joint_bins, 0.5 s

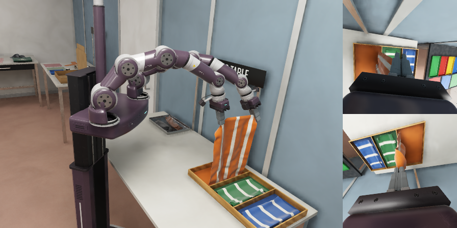R joints -32 37 26 55 0 47 -15, 541 106 396, 21 13 -97, -71 70 -6, 2. L joints 5 53 15 48 -1 34 -138, 718 249 389, 50 5 -87, 63 -70 32, 6. Torso joints 921. Base. Camera 603 -1120 885, -24 90 -36, 96 27 6

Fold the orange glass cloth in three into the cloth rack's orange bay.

122 128 128 129 127 129 136 0 132 116 136 141 129 121 123 5 128 128 128 128
